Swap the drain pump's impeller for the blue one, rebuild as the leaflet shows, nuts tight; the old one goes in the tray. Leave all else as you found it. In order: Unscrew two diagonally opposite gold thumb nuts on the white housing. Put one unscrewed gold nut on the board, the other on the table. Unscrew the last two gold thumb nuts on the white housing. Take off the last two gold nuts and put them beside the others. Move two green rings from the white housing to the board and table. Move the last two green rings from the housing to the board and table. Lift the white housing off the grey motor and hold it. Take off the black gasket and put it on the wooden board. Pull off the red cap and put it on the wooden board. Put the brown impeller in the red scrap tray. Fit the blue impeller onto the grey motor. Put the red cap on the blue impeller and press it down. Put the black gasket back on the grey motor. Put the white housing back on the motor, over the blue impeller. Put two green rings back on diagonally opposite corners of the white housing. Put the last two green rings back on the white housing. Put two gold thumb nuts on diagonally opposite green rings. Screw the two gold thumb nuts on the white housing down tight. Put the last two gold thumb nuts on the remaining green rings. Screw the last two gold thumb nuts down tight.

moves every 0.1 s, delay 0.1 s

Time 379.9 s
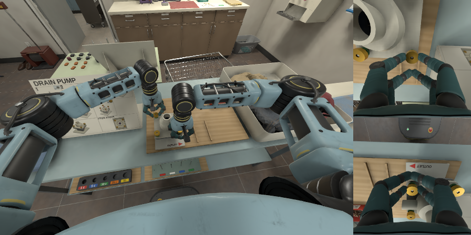C555 R502614306500600500401500487000t519493626i519503625m481517630r481482630e578556305 L471614337500600500401500488019t519517630i519482630m481495626r481505626e414558286 E491554

hold
hold
hold
R501500504501500501500t500511494i500483489m500466480 L501499501500500500500t500481492i500530485m500517490r500483490
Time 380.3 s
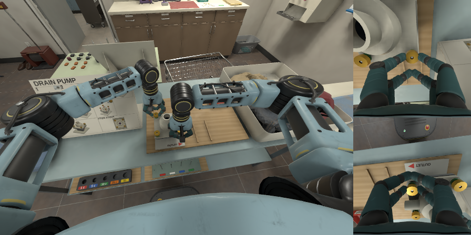C555 R502614305500600500400500495000t519493626i519503625m481517630r481482630e578556305 L471614337500600500400500495019t519517630i519482631m481495626r481505626e415558286 E491554

R501500505t500505498i500491495m500474487r500526487 L502499501t500493498i500511496m500506497r500494497
Rt500492503i500508503m500492497r500508497 Lt500501500i500499500m500499500r500501500
R502500505501496500500t500483504i500520506m500506500r500494500 L501499501500496500500t500503500i500497500m500497500r500503500
R505500505501476500500t500484504i500521506m500507501r500492501 L498500500500475500500t500504499i500495500m500495500r500504500
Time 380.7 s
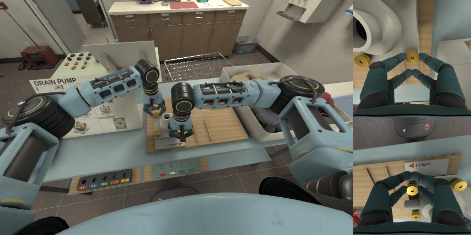C555 R502614306499600500400499495000t519489628i519506626m481519630r481481630e578556305 L471614337500600500400500495023t519520631i519481631m481494627r481507627e415558286 E491554

R508500505501452500500m500507501r500492501 L494500498500451500500t500506499i500493500m500488502r500512502
R510499503501434500500r500495500 L491500494500434500500t499506500i500496500m500486503r500514503
R510498504501427500500m500501500r500499500e510493497 L490498491500427500500t499505501m500487504r500513504
R508498506501425499500e508493498 L492498489500426500500t500500501
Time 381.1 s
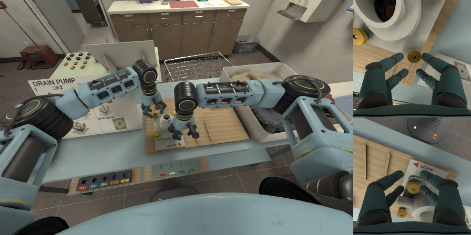C555 R505614307499600500418499443032t519476631i519524631m481526631r481474631e580556303 L469614336500600500418500442035t519527630i519475631m481482629r481518629e413559284 E491554

R506499509501425499500e505492499 L494499488500425500500m500495502r500505502
R503499511500425499500 L496500488500425500500t500497500e493505496
R501500511500429499500 L498501488500429500500e494505496
R500499508501450499500 L499500491500450500500m500499500r500501500
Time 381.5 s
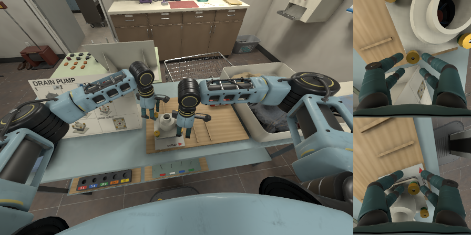C555 R506614311499600500494500400033t519475631i519525631m481525631r481475631e582553303 L468614332500600501494501400034t519526631i519475631m481476631r481524631e410561283 E491554

R500499503501474500500 L499499495500474500500
L500499497
hold
R500500499
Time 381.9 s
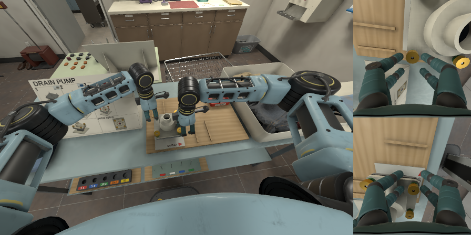C555 R506614313499600500527500404033t519475631i519525631m481525631r481475631e582552303 L468614331500600501527501404033t518525631i519475631m481475631r481525631e409562282 E491554

Rt500505500i500494500m500494500r500506500 Lt500494500i500505500m500506500r500494500
R500500497t500512500i500488500m500488500r500512500 L499500499t500488500i500511500m500512500r500488500
R499500496499500499500i500488500m500488500r500512500 L498500498500500499500t500488500i500511500m500512500r500488500
Rt500502500i500498499m500496499r500502499 Lt500499500i500505501m500502500r500498500
R499500498t500504497i500490495m500486494r500513494 Lt500491495i500514494m500511494r500489494
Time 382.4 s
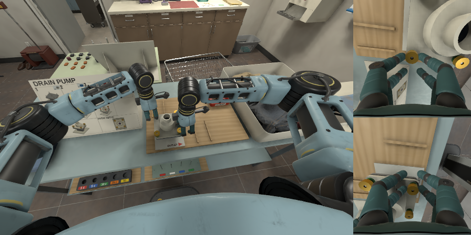C555 R506614313499600500527500404015t519485631i519516631m481520632r481481632e582552303 L468614331500600501526501404022t518518632i519480632m481484631r481516631e409562282 E491554

Rt500512492i500478487m500473485r500527486 Lt500482490i500529485m500523486r500476486
R500499497500504500500t500520489i500469481m500464478r500536479 L499501499500504500500t500475486i500537477m500532479r500468479
R500499494500525500500t500514492i500478485 L499500502500524500500t500476488i500535479m500523485r500477485
R499499490500549500500t500511494i500483489 L499500506500548500500t500474488i500537478m500523486r500477485
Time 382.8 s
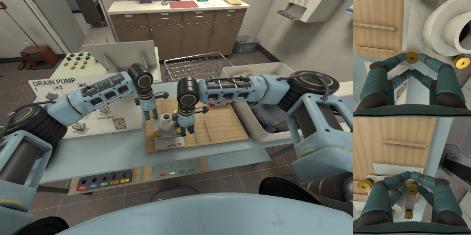C555 R506614312500600499526499403000t519492626i519503624m481518631r481482630e581552303 L468614331500600500525500403019t518518630i519482631m481495626r481505626e408563281 E491554

R498499488500566500500 L501500509500566500500t500475488m500522486
R496499487500572500500 L503500510500573500500e511493507
R493499488500574500500e495504502 L506500509500575500500e512492507
R491500490500575500500e492503503 L508500508501575500500e512492507
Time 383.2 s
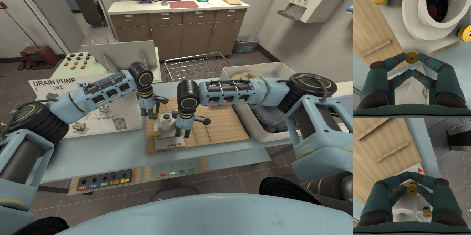C555 R506614309500600500461500408000t519492626i519502624m481518630r481482630e582554303 L468614334501600500461500408019t519517630i519482631m481495626r481505626e410561283 E491554

R490499492500575500500e491503503 L509500506501575500500e511494506
R490499495500571500500e490505503 L510500504501571500500e510495505
R492499498500550501500e493504502 L508500502500550500500
R496499499500527501500 L505499501500526500500
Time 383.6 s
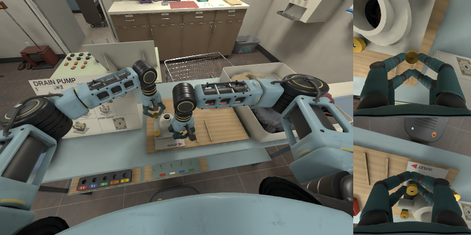C555 R503614306500600500404500472000t519492626i519502624m481518630r481482630e579555304 L470614336501600500404501472019t519517630i519482631m481495626r481505626e414559285 E491554

hold
hold
hold
R501499500 L501500500501500500500t500479491i500532482m500519488r500480488
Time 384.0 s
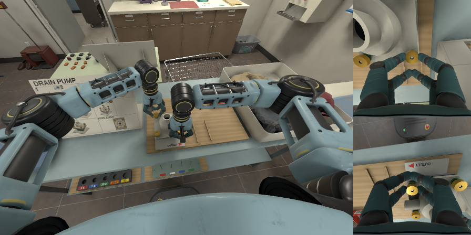C555 R502614305499600500400499495000t519492626i519502624m481518630r481482630e578556305 L471614337501600499400501495019t519517630i519482631m481495626r481505626e415558286 E491554

R501499501t500507497i500490494m500472485r500529485 L502500501t500491497i500515495m500508496r500491496
Rt500495502i500505502m500488495r500512495 Lt500501500i500499500m500499500r500501500
R502499501501496500500t500485504i500520506m500504500r500496500 L501500501501495501500t500503500i500497500m500497500r500503500
R505499502501475500500t500484504i500522506m500507500r500493500 L498500500501474501500t500504500i500495500m500496500r500504500
R508499503500451500500m500507501r500492501 L493500498500451500500t500505500i500493500m500489502r500511502
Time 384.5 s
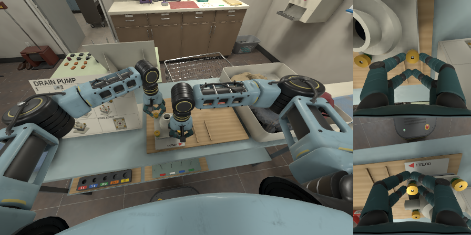C555 R502614306499600500400499494004t519487628i519507626m481520631r481481630e578556305 L471614337501600500400501495024t519521630i519480631m481493627r481507627e415558286 E491554

R510499504500434500500i500509502 L491499494500434499500t499506500i500496500m500487503r500513503
R510499505500427500500m500502501r500498501 L490499491500427499500t499505500m500487503r500513503
R508499507501426500500e507493498 L492500489500425500500t500500501m500491503e491506495
R507500509501425499500m500499500r500501500e504492499 L494501489500425500500m500494502r500506502e492504496
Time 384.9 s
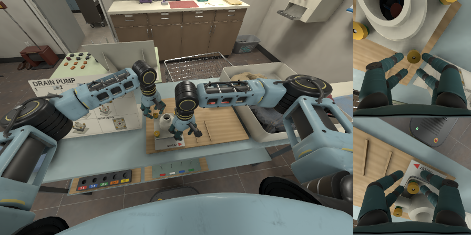C555 R505614307499600500425499434033t519475631i519524631m481526631r481474631e581555303 L469614335500600501425501434035t518527630i519475631m481481629r481519629e412560284 E491554

R504500510501425499500e502494500 L496501489500425500500
R502500510500429499500e498496501 L498500488500429500500
R500499507500450500500 L500499491500450500500
R500499503500474500500 L500500494500474500500
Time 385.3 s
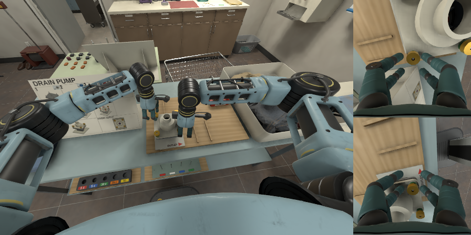C555 R507614311500600499504499400033t519475631i519525631m481525632r481475631e582553303 L468615332500600501504501400034t519525631i519475631m481476631r481524631e409562282 E491554

hold
R500500499501498500500 L500500499500498500500
hold
hold
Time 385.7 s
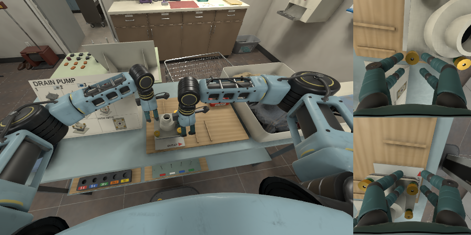C555 R507614312500600499527499404033t519475631i519525631m481525632r481475631e582553303 L468615331499600501527501404034t519525631i519475631m481476631r481525631e409562282 E491554

R499499498t500505500i500494500m500493499r500507499 L498498498t500493500i500506500m500505500r500494500
R498499498500501500500t500511500i500488500m500487499r500513499 L497497498500501499500t500487500i500512500m500512500r500488500
Rt500511501i500488500m500487500r500512500 Lt500487500i500512500r500488500
Rt500502500i500498499m500497499r500502499 L499498498t500498499i500502499m500502499r500497499
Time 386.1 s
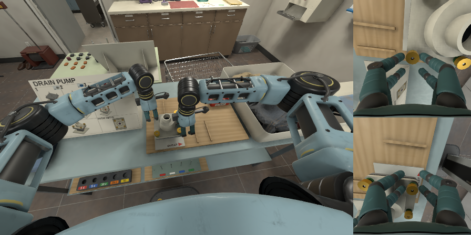C555 R506614312500600500527500404024t519480631i519520631m481520631r481480631e582553303 L468615331500600501527501404024t519520632i519480631m481480631r481520631e408562282 E491554

Rt500504497i500490495m500486494r500514494 L499499499t500489494i500517492m500512494r500487493
R499501498500504499500t500512492i500478487m500472485r500528485 L499499500500504500500t500480489i500531483m500524486r500475485
R499500494500525499500t500519489i500469481m500463478r500536479 L499498503500524500500t500475486i500537477m500530481r500470480
R499500490500549500500i500478485r500535479 L499497506500548500500t499476487i500535479m500521486r500479486
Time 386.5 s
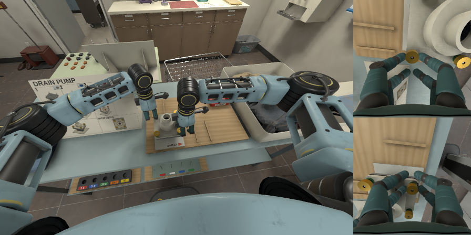C555 R506614312500600500525500403002t519489628i519507627m481519631r481482631e581553303 L467614331500600500525500403021t519519631i519481631m481493626r481506626e408562282 E491554

R497499488500566500500t500511494i500484489 L500498509500566500500t499474487i500537478m500523486r500478486
R495499488500573500500e498503501 L502498510500573500500t499474488
R492499489500574500500i500484490e495503502 L504497510500575500500
R491500490500575500500e492502503 L506497509501575499500
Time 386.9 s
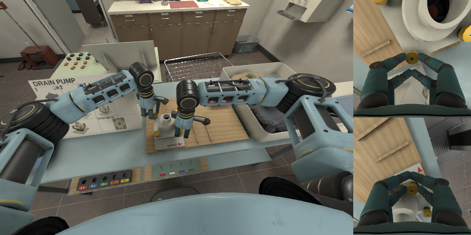C555 R506614309500600500460500408000t519492626i519502624m481518631r481482630e581554303 L467615333500600500461500408019t519518630i519482630m481494626r481504626e410561283 E491554

R489500493500575500500 L508497507501575499500
R489500495500571501500 L508498505501571499500
R491500497500550501500 L506497503500550500500
R495500499500526501500 L503497502500527500500
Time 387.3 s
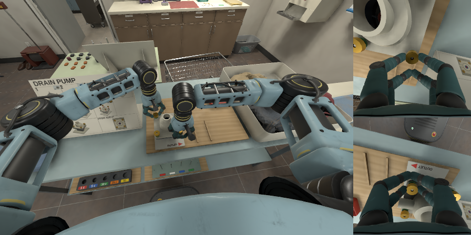C555 R503614306500600500404500473000t519492626i519502624m481518631r481482630e578555305 L470614336501600500404501472019t519518630i519482631m481495626r481505626e413560285 E491554

R498500499500509500500
hold
hold
hold
